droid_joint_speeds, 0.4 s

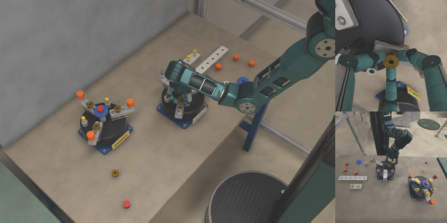R joints -13 19 90 -43 -110 -96, 481 22 137, 1 0 -100, -6 100 0, 22, tips 0 -20 152, 17 10 152, -16 9 152. Torso joints 810. Camera 120 824 1221, 28 -53 -80, -88 -48 1

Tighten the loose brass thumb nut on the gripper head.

[0.00, 0.01, -0.02, 0.00, -0.01, 0.02, 0.83, 0.000, -0.035, 0.015, 0.047, 0.027, 0.024, -0.046, 0.027, 0.024, 0.000]
